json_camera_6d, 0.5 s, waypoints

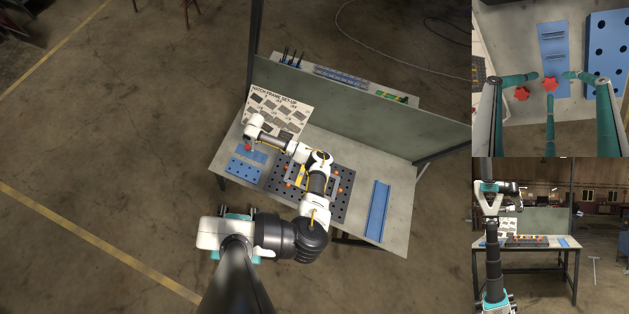R 104 -76 1247, 1 36 93, -88 45 -17, 57, tips 0 -35 199, 30 17 199, -31 18 199. Base. Camera 2042, 0 -36 -93
{"arm": {"position": [0.104, -0.076, 1.247], "rotation": [0.476, 0.818, -0.322, -0.880, 0.445, -0.168], "gripper": 0.057, "thumb": [0.000, -0.035, 0.199], "index": [0.030, 0.017, 0.199], "middle": [-0.031, 0.018, 0.199]}, "base": [0.000, 0.000, 0.000]}

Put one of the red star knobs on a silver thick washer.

{"arm": {"position": [0.078, -0.080, 1.277], "rotation": [0.487, 0.814, -0.318, -0.874, 0.455, -0.173], "gripper": 0.062, "thumb": [0.000, -0.038, 0.200], "index": [0.033, 0.018, 0.200], "middle": [-0.032, 0.019, 0.199]}, "base": [0.000, -0.001, 0.000]}
